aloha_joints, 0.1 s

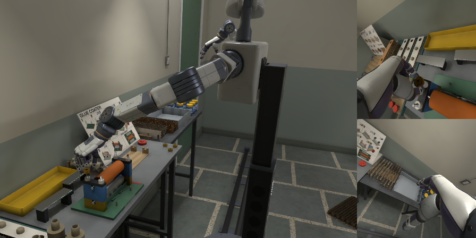R joints 2 70 52 131 87 -112 26, 340 -422 515, 0 0 -100, 100 0 0, 96, tips 15 -12 123, 21 106 124, 4 106 125, -13 107 122, -28 104 102. L joints 32 86 -61 90 44 -46 80, 458 635 176, 0 0 -100, -64 -77 0, 12, tips 16 -29 124, 15 -66 125, 6 -45 62, -10 -43 56, -22 -42 51. Torso joints 903. Base. Camera -241 1412 701, 37 -88 -30, -91 -40 4
[0.559, 1.507, -1.059, 1.572, 0.772, -0.803, 1.390, 0.13, 0.016, -0.029, 0.124, 0.015, -0.066, 0.125, 0.006, -0.045, 0.062, -0.010, -0.043, 0.056, -0.022, -0.042, 0.051, 0.032, 1.216, 0.903, 2.282, 1.510, -1.951, 0.451, 1.00, 0.015, -0.012, 0.123, 0.021, 0.106, 0.124, 0.004, 0.106, 0.125, -0.013, 0.107, 0.122, -0.028, 0.104, 0.102, 0.903, 0.000, 0.000, 0.000]

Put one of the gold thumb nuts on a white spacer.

[0.557, 1.503, -1.060, 1.567, 0.768, -0.801, 1.392, 0.00, 0.017, -0.041, 0.121, 0.017, -0.054, 0.122, 0.006, -0.045, 0.063, -0.010, -0.044, 0.056, -0.021, -0.042, 0.051, 0.032, 1.217, 0.902, 2.282, 1.510, -1.950, 0.452, 1.00, 0.015, -0.012, 0.123, 0.021, 0.106, 0.124, 0.004, 0.106, 0.125, -0.013, 0.107, 0.122, -0.028, 0.104, 0.102, 0.903, 0.000, 0.000, 0.000]
